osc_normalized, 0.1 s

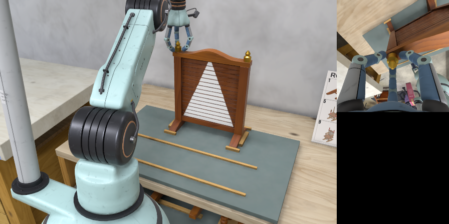R 639 132 381, 0 1 -100, -85 -53 0, 34, tips 0 -26 147, 21 13 147, -22 12 146. Base. Camera -459 -393 787, 77 40 -50, 45 -89 -3

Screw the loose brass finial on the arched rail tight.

[0.000, 0.000, 0.000, 0.000, 0.003, 0.315, 0.41, 0.000, 0.000, 0.000, 0.000, 0.000, 0.000, 0.000, 0.000, 0.000, 0.000, 0.000, 0.000]
